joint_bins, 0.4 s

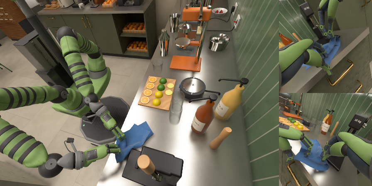R joints 82 19 55 106 39 39 -93, 574 -444 67, 24 33 -91, 82 44 37, 0, tips 14 36 146, 23 45 144, 6 47 144. L joints -73 58 -23 93 87 -21 -57, 530 -351 3, 30 -18 -94, -87 35 -35, 51, tips 15 -8 146, 23 -75 144, 6 -75 143. Torso joints 374. Camera 828 -546 707, -30 56 -77, 94 32 -14

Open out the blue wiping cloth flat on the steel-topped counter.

127 128 128 129 128 126 128 0 128 128 128 128 128 128 128 128 128 128 124 128 129 131 128 122 88 128 123 128 128 132 128 128 132 127 128
